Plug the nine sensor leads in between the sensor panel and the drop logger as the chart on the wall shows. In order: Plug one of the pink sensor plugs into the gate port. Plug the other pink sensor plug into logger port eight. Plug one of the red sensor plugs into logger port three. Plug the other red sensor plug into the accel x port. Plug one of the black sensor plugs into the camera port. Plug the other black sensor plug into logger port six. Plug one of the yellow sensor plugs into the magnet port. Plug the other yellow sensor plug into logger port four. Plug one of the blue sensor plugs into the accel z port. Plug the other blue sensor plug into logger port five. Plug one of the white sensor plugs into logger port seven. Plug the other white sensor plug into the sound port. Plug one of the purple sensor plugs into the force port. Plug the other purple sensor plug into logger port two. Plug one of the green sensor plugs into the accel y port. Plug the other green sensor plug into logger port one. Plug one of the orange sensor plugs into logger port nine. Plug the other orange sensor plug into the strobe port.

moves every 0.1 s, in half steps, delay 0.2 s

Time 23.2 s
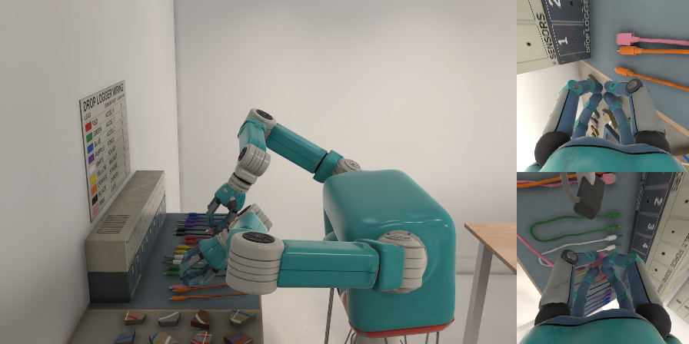C516 R471627553450587499437464569008t500484622i506500617m500505616r483500622e500572626 L457642510424564490536554576010t500512621i510500620m500489620r489500620e499595444

Rt499513493r524505484 Lt500509505i510500506m500491505r490500506
Rt499512493r524505485 L500500497500498500500t500507504
Rt499512493r524505485 L499510490500494500500
Rt499513494r524505485 L498522486500488500500
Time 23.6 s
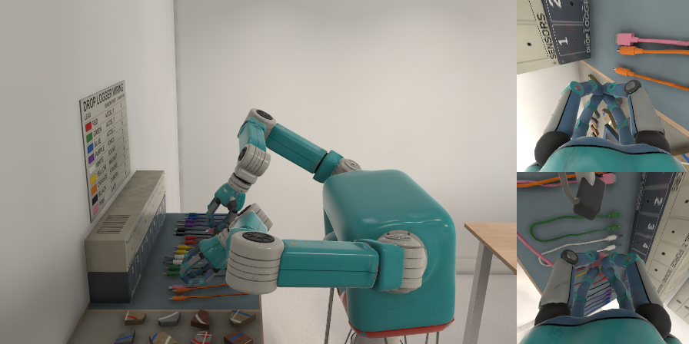C516 R471627553450587499437465569008t500484622i506500617m500505616r483500622e500572626 L457642510424564490536554576007t500511621i508500620m500491620r492500620e499595444

Rt499513494r524505485 L497534503500484500500
Rt499513494r524505485 L497540524500486500500
Rt499513493r524505485 L499534535500490500500
Rt499513493r524505485 L500528540
